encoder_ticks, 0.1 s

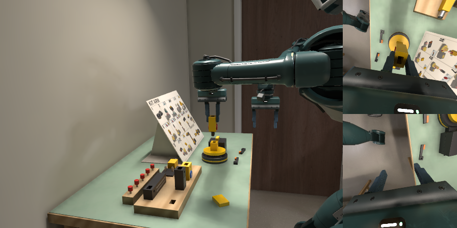R joints 112 52 -125 132 -91 69 -32, 332 -199 889, 0 0 -100, 95 30 0, 74. L joints 88 8 -86 77 88 -94 -3, 486 -17 940, -1 1 -100, 95 31 0, 28. Torso joints 365. Base. Camera 3 923 1164, 58 -79 -18, -81 -58 -5
3327,2643,628,3547,1013,2829,1682,74,3051,2141,1069,2924,3044,982,2013,28,365,0,0,2048

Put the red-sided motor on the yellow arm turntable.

3332,2644,631,3549,1019,2833,1681,74,3039,2118,1056,2898,3032,1004,2010,0,363,0,0,2048
